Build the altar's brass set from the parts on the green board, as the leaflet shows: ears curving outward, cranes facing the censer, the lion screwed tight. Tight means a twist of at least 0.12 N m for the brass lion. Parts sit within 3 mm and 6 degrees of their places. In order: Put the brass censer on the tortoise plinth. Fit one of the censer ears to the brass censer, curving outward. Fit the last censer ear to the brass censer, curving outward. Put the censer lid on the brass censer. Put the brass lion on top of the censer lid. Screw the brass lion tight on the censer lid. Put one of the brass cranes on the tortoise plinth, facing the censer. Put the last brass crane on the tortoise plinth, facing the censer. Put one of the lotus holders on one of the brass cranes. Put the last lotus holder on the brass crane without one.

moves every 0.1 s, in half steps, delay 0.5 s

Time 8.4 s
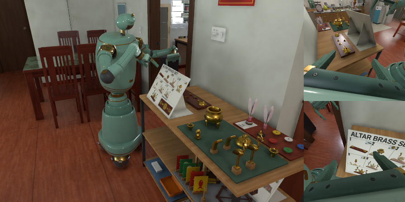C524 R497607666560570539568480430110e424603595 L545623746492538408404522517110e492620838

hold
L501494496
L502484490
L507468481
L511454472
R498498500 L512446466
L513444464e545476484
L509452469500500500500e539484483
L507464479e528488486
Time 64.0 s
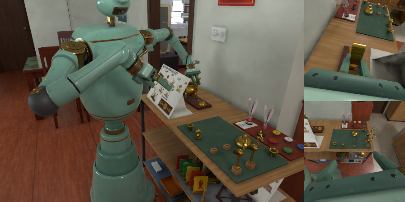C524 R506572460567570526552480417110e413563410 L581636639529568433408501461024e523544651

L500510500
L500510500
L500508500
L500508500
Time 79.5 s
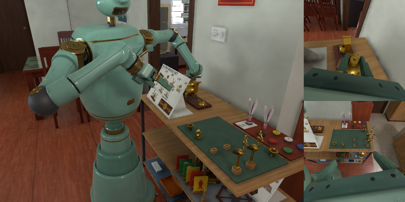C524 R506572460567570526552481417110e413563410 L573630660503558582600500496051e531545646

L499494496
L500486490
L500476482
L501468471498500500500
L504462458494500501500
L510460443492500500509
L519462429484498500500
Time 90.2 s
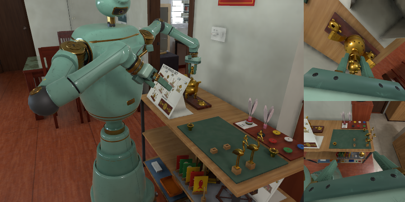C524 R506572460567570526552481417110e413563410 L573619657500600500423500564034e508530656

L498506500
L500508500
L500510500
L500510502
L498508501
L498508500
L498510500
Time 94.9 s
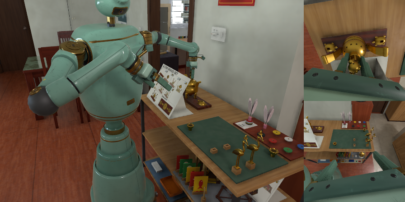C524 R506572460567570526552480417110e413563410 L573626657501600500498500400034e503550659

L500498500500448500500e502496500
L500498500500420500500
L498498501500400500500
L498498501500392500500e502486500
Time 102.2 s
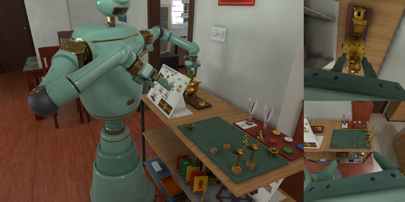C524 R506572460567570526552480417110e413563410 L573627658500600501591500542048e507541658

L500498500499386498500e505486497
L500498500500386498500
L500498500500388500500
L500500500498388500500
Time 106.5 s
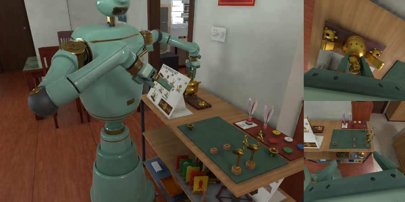C524 R506572460567570526552480417110e413563410 L573626657501600501535500406033e504549659

hold
hold
L500500500500496500500
L500498500500474500500
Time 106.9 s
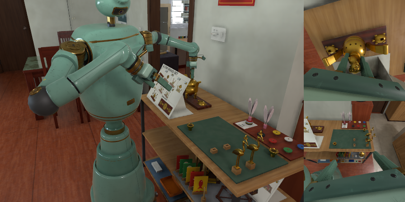C524 R506572460567570526552481417110e413563410 L573626658501600500492500400033e503551659

L500498500500446500500e502498500
L500498502500418500500
L500500502500398500500
L498500500500390500500e506482499
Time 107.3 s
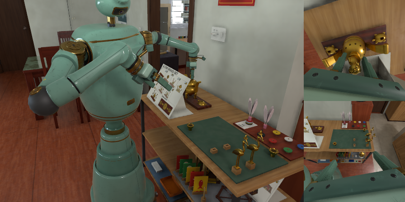C524 R506572460567570526552480417110e413563410 L573627657501600500493500400047e503551659

L498498500500388500500
L500498500500388500500
L500500500500388500500e509486498
L500500500500388500500
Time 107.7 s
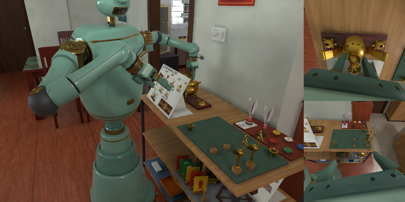C524 R506572460567570526552480417110e413563410 L573627658501600500539500408047e504548659

L500498500499388498500
L500498500500388498500
L500498500500388500500e507488498
L498500500498390500500
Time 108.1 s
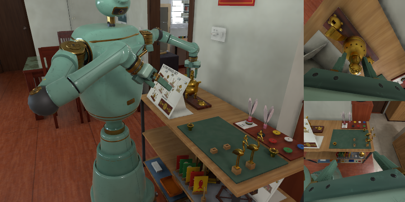C524 R506572460567570526552480417110e413563410 L573627658500600500591500459047e505545658

L500500500498388500500
L500498500498388500500
L500498500498388500500e509484496
L500498500500388500500
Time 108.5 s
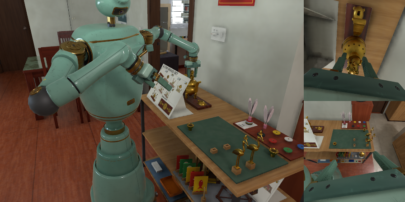C524 R506572460567570526552480417110e413563410 L573627657500600501586499550047e507540658

L500498500500388500500
L500498500498390500500e507486496
L500500500498388500500
L500498500500388500500
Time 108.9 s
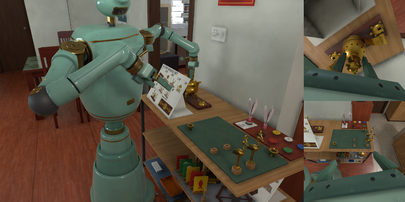C524 R506572460567570526552480417110e413563410 L573627657500600500529500596047e509537657

L500498500500392500500e505486495
L500500500499410498500
L500500500499432498460
L500498500500462500460
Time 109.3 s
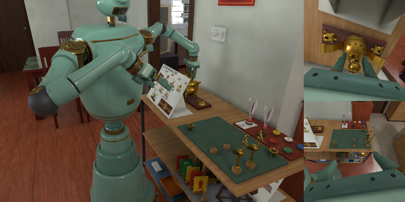C524 R506572460567570526552481417110e413563410 L573627657500600499439501579047e512533655

L498498500500488500460
L500500500500500500490
L500500500500502500490
L500498500500500500490
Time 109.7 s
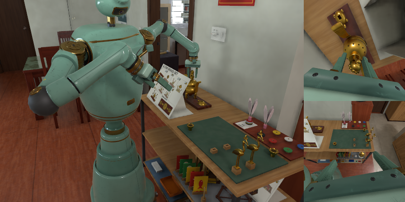C524 R506572460567570526552480417110e413563410 L573627657501600499402501518047e513530654

hold
hold
hold
hold
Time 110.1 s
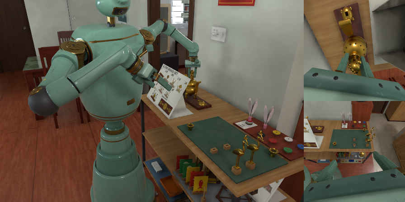C524 R506572460567570526552480417110e413563410 L573627658501600499400501507034e513530654

L500500500500526500500
L500502500500556500500
L500502500502584500500
L498502500501602502500e492520506
L498504500501610502500
L498504500501612502500
L498504500501612502500
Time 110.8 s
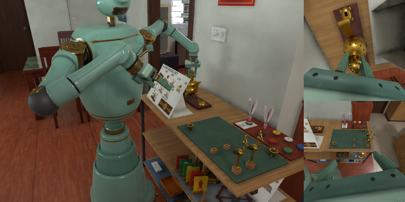C524 R506572460567570526552480417110e413563410 L573627658501600499402501521034e513531655

L498504501502612500500e490520506
L498504501502612500500
L498504501502612500500
L498504501501614502500e491520504
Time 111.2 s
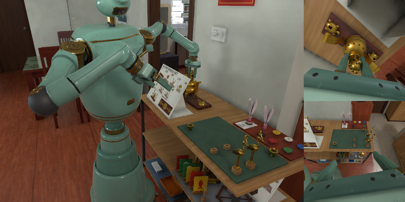C524 R506572460567570526552481417110e413563410 L573627657501600499443501582034e511534656

L498504501504614501500
L498504501502612500500
L498504501502612500500e489518503
L498506501502612500500
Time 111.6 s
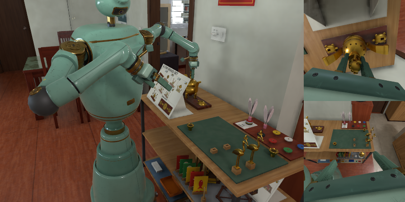C524 R506572460567570526552481417110e413563410 L573627657500600499524501597034e509538657

L498506501502612500500
L498506501502612500500e491518502
L498506501502612500500
L498506501500612500500e491522502
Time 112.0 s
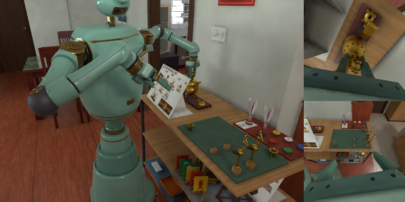C524 R506572460567570526552481417110e413563410 L573627657500600500589500545034e507542658

L498506501500614500500
L498506501502614500500e489522502
L498506501502610500500
L498506500500590500500
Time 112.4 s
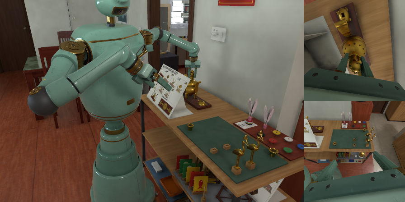C524 R506572460567570526552481417110e413563410 L573627657501600500593500463034e505545658

L498504500500568500514e496512501
L498504500500538502500
hold
hold
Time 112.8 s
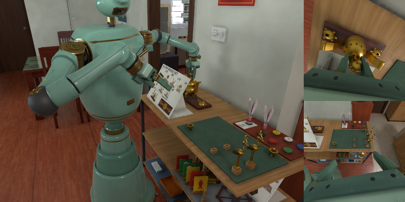C524 R506572460567570526552481417110e413563410 L573627657501600500543500410034e504549659

L500498500500496498500
L500498502500474498500
L500498502500444500500e502496500
L500498500500416500500
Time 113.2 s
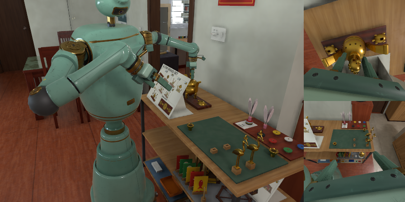C524 R506572460567570526552480417110e413563410 L573627657501600499492500400048e503551659

L500500500500394500500
L500500500500386500500e511480498
L500498500500384500500
L500498500498384500500e504484499
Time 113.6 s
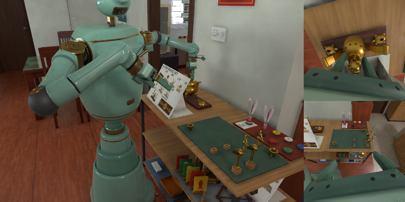C524 R506572460567570526552480417110e413563410 L573627658501600500506500400048e503550659

L500498500498384500500
L500498500500384500500
L498500500500384500500e507482498
L498500500500384500500
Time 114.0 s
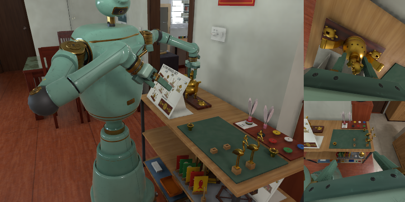C524 R506572460567570526552481417110e413563410 L573627658501600501575500434048e505546658

L500498500498384500500
L500498500498382500500e511486497
L500498500500382500500
L500500500500384500500
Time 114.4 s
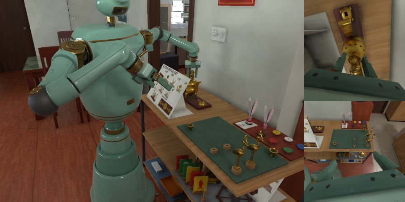C524 R506572460567570526552480417110e413563410 L573627658500600500599500516048e507542658

L500500500498384500500e507484496
L500498500498384500500
L500498502500384500500e507486496
L500498500500384500500
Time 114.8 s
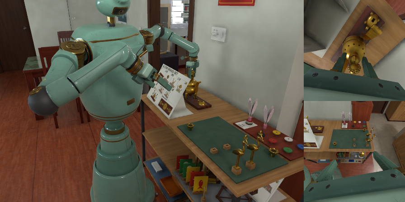C524 R506572460567570526552480417110e413563410 L573627657500600500550500587048e509538657

L500498500499384498500
L500500500499384498500e507486496
L500498500498388500500
L500498500500406500500
